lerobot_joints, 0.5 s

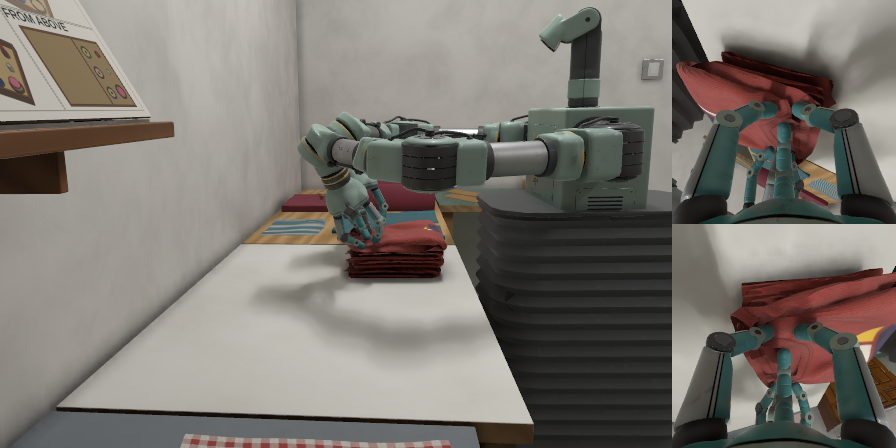R joints 91 21 -84 85 143 -114 -43, 494 -49 89, -23 16 -96, -79 55 28, 28, tips 0 -22 146, 19 11 146, -19 11 146. L joints 89 23 -85 74 155 -117 -52, 499 67 88, -39 -28 -88, 72 51 -48, 20, tips 0 19 146, 15 -9 146, -15 -9 146. Torso joints 238. Base. Camera 501 1302 368, 5 -98 -20, -100 -5 -2
{"right_j1.pos": 90.7, "right_j2.pos": 21.2, "right_j3.pos": -84.3, "right_j4.pos": 84.8, "right_j5.pos": 143.3, "right_j6.pos": -114.1, "right_j7.pos": -42.7, "right_grip.pos": 20, "right_thumb_x.pos": 0.0, "right_thumb_y.pos": -21.9, "right_thumb_z.pos": 146.4, "right_index_x.pos": 19.0, "right_index_y.pos": 10.8, "right_index_z.pos": 146.3, "right_middle_x.pos": -18.9, "right_middle_y.pos": 10.8, "right_middle_z.pos": 146.5, "left_j1.pos": 88.9, "left_j2.pos": 22.7, "left_j3.pos": -84.9, "left_j4.pos": 74.1, "left_j5.pos": 155.5, "left_j6.pos": -117.0, "left_j7.pos": -51.9, "left_grip.pos": 14, "left_thumb_x.pos": 0.0, "left_thumb_y.pos": 19.3, "left_thumb_z.pos": 146.2, "left_index_x.pos": 15.1, "left_index_y.pos": -8.9, "left_index_z.pos": 146.2, "left_middle_x.pos": -15.1, "left_middle_y.pos": -8.6, "left_middle_z.pos": 146.2, "t1.pos": 237.9, "forward.pos": 0.0, "left.pos": 0.0, "turn_left.pos": 0.0}

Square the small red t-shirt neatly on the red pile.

{"right_j1.pos": 92.0, "right_j2.pos": 20.6, "right_j3.pos": -85.9, "right_j4.pos": 89.4, "right_j5.pos": 137.7, "right_j6.pos": -113.0, "right_j7.pos": -38.5, "right_grip.pos": 20, "right_thumb_x.pos": 0.0, "right_thumb_y.pos": -21.8, "right_thumb_z.pos": 146.3, "right_index_x.pos": 18.7, "right_index_y.pos": 10.7, "right_index_z.pos": 146.7, "right_middle_x.pos": -18.3, "right_middle_y.pos": 10.3, "right_middle_z.pos": 146.2, "left_j1.pos": 88.9, "left_j2.pos": 22.7, "left_j3.pos": -84.9, "left_j4.pos": 74.1, "left_j5.pos": 155.5, "left_j6.pos": -117.0, "left_j7.pos": -52.0, "left_grip.pos": 15, "left_thumb_x.pos": 0.0, "left_thumb_y.pos": 19.7, "left_thumb_z.pos": 146.4, "left_index_x.pos": 14.9, "left_index_y.pos": -8.4, "left_index_z.pos": 145.7, "left_middle_x.pos": -15.2, "left_middle_y.pos": -8.9, "left_middle_z.pos": 146.4, "t1.pos": 237.9, "forward.pos": 0.0, "left.pos": 0.1, "turn_left.pos": 0.0}
